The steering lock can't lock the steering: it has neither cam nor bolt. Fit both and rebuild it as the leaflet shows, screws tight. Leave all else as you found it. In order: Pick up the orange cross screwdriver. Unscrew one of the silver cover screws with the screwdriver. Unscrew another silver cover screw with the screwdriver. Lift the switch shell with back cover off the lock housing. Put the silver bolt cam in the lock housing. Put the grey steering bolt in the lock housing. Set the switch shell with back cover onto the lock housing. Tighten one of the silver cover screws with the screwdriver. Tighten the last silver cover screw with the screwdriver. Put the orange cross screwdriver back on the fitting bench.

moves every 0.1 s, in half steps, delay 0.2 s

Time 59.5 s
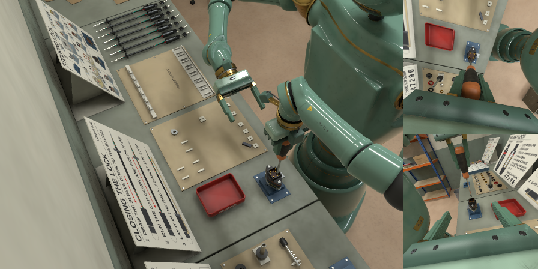C555 R524732425542534416411500455095e511704543 L543720386499600500594501535029e587663330

L507500491498618500500
L507500493500616502500
L506500496500616502500
L504510498500616500500e492552501
L502518500498608500500e490558503
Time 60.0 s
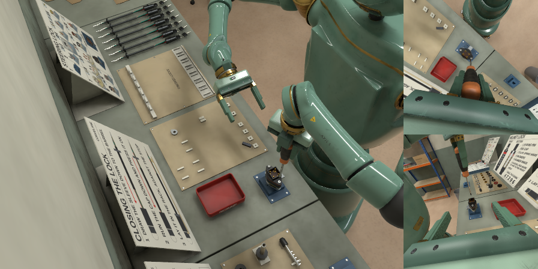C555 R524732425542534416411500455095e511704543 L545720383499600500574501432029e588675326

L500514500500568500500
hold
hold
L502498502
hold
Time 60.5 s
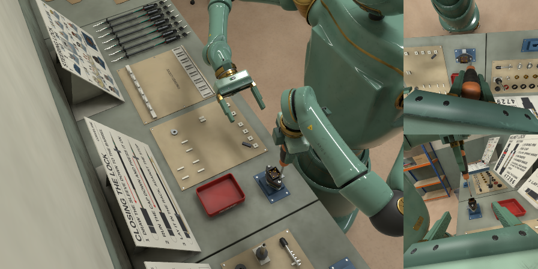C555 R524732425542534416411500455095e511704543 L545723383500600500519500402029e587685326

hold
L502502502500500502500
L504508502
L504510502
L502508500
L500508500
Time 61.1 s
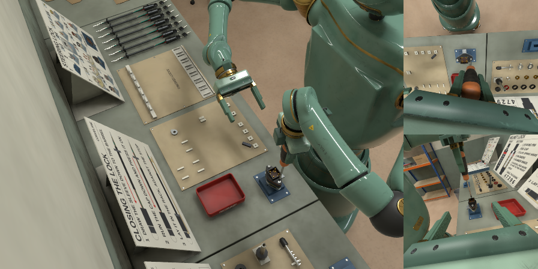C555 R524732425542534416411500455095e511704543 L546724383499600500519500402029e587686326

L500510500500492500500
L500506502500456500500
L500506502500416500500
L500504502500396500500
L498504500500390500500e504468498
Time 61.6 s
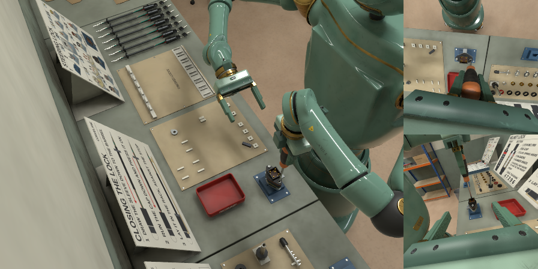C555 R524732425542534416411500455095e511704543 L546726383499600500541500409029e587686326

L498504498500390498500
L498504498500392498500
L500504498500392500500
L500504498500392500500
L500504498500392500500
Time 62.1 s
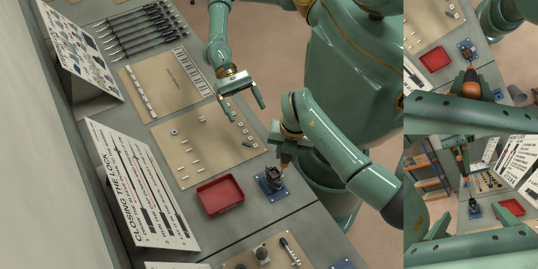C555 R524732425542534416411500455095e511705543 L545726383500600500599500485029e588676326

L500504498500392500500
L500504498500392500500
L500504498500390498500
L500504498500390498500
L500504498500392500500e503470510
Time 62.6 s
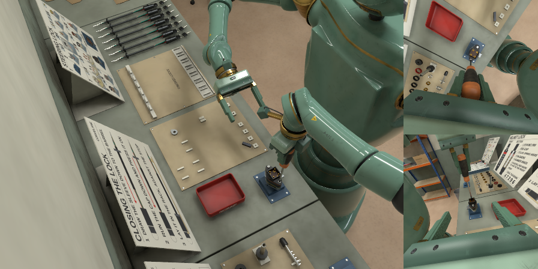C555 R524732425542534416411500455095e511705543 L545726383499600500565500576029e590665327

L500504498500392500500
L502504498500392500500
L502504498500392500500
L502504498500392500500
L502504498500390500500
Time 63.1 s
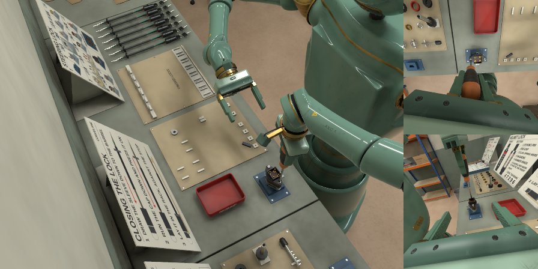C555 R524732425542534416411500455095e511704543 L545726383499600500470500595029e592655330

L502504498500398500500
L502496498500436500500
L500488498498486500500
L500486500498544500500
L500492502498590500500
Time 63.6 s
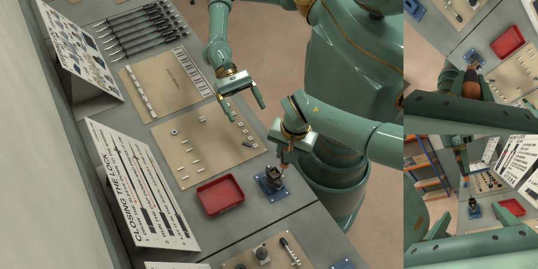C555 R524732425542534416411500455095e511704543 L545725383499600501412499547029e593646334

L500498502500612500500
L500500502500616500500
L500500502500616500500
L500500502500616500500
L500500502498616500500
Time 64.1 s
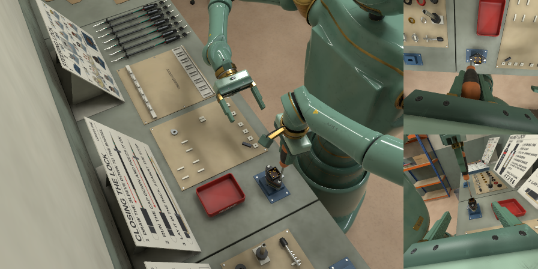C555 R524732425542534416411500455095e511704543 L545724383499600500480500598029e592653330

L500500502498614502500
L500498502500614502500
L502498502500616500500e493544491
L502500502498616500500
L502500502498616500500
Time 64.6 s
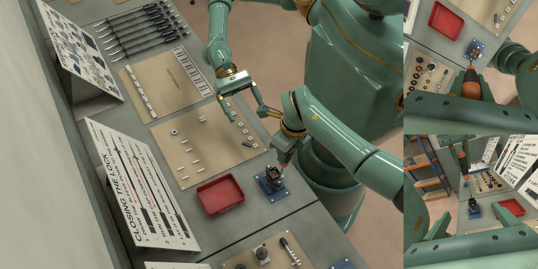C555 R524732425542534416411500455095e511704543 L545724383499600500577500563029e591664327

L502498502500616500500
L502500502500616502500e494546497
L502500502500616502500
L502500500498616500500
L502498500498614500500e490546503
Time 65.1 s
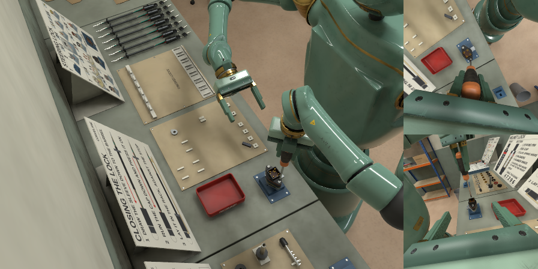C555 R524732425542534416411500455095e511704543 L545724383499600500592501460029e589676326

L502498502500616502500
L502500500500616502500
L502500498498616500500
L502500500498616500500e496522504
L502498500500606502500e500508502
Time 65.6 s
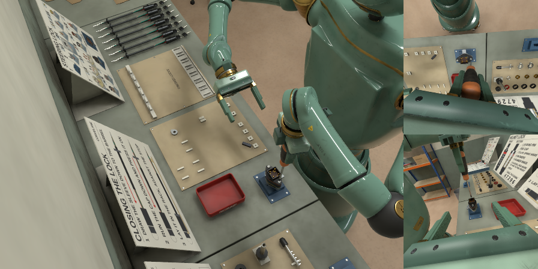C555 R524732425542534416411500455095e511704543 L546724383499600500507500400029e586688326

L502498500500566500500
L502500500500524500500
hold
hold
L500502500
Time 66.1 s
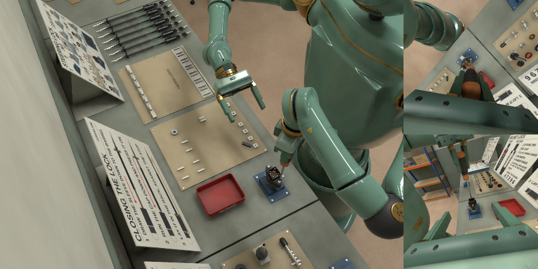C555 R524732425542534416411500455095e511704543 L546724383499600500447500415029e586691327

L498506500502500498500
L498510500
L500512500500492500500
L502508502500452500500
L500504502500410500500
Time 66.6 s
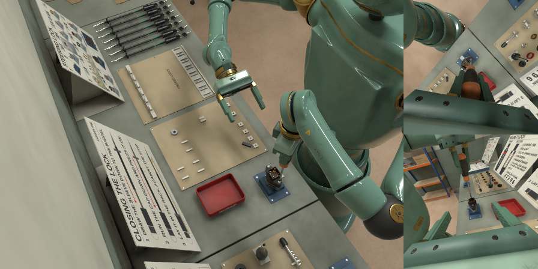C555 R524732425542534416411500455095e511704543 L545726383500600500448500415029e586693327

L500504502500388498500
L500504502500382498500
L500504502500382498500
L500504500500382500500e506468498
L500506500500382500500
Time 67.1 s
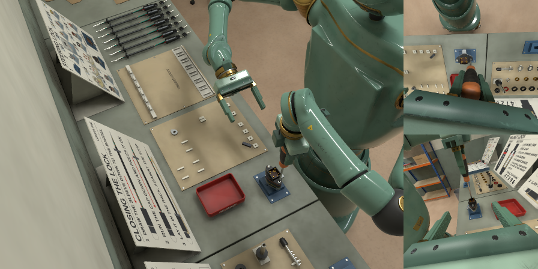C555 R524732425542534416411500455095e511704543 L545726383500600500532500405029e587684326

L498506500500384498500
L498506500502382498500
L498506498500382500500
L500506498500382500500
L500506498500382500500
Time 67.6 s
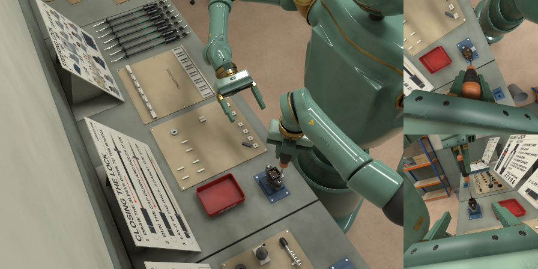C555 R524732425542534416411500455095e511704543 L545726383500600500599500485029e589673326

L498506498500382500500
L498506498500382500500
L500506498500382500500
L500506498500382500500
L500506496500382500500
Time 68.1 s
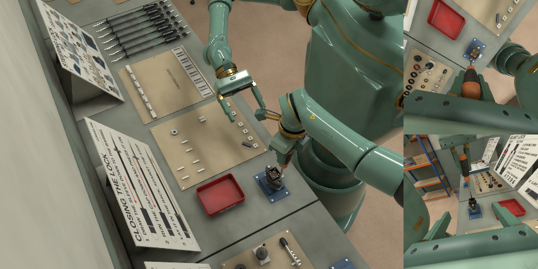C555 R524732425542534416411500455095e511704543 L545725383500600500559500581029e590662328

L500506496500384500500
L502506498500382500500
L502506498500382500500
L502506498500382500500
L502504498500390500500
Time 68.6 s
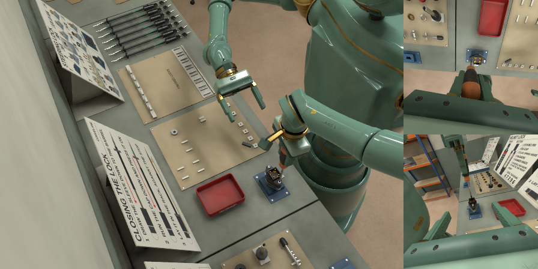C555 R524732425542534416411500455095e511704543 L545725383500600500456500590029e592650332

L502496498500430500500
L500488498498482500500
L500488500498544500500
L500494502500590500500
L500498500500612500500
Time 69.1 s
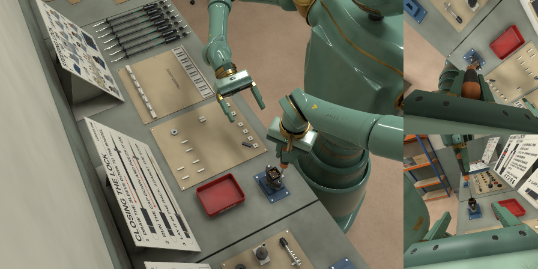C555 R524732425542534416411500455095e511705543 L545724382500600500415500552029e594642337

L498500500500616502500
L498500502500614502500
L500500504500614500500
L500498502500616500500
L500500502500616500500
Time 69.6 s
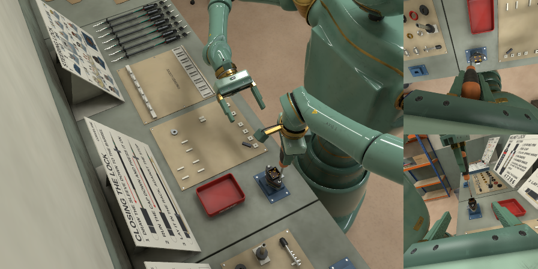C555 R524732425542534416411500455095e511704543 L545724382500600500502500600029e592653331

L502500502500616500500
L502500504500616502500
L502498502500614502500
L502498502500616502500
L502500502500616500500e491550493
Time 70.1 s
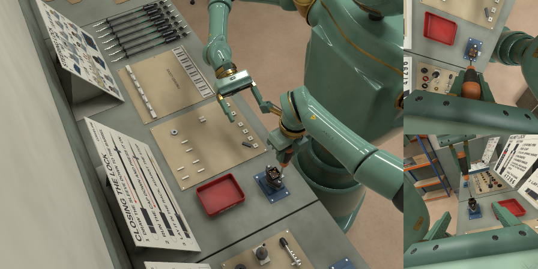C555 R524732425542534416411500455095e511704543 L545724383500600500590500544029e590664327

L502500502500616500500
L502500502500614502500
L502500502500614502500
L502500500500616502500
L502498500500616502500
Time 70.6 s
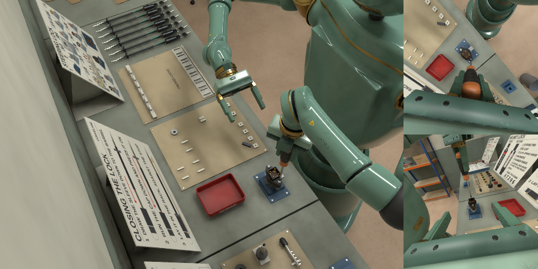C555 R524732425542534416411500455095e511704543 L545724383500600501581500441029e588676326

L504498500500614502500
L502500500500614502500e491546507
L502500500500616500500
L502500498498608500500e494526504
L500498500500566502500
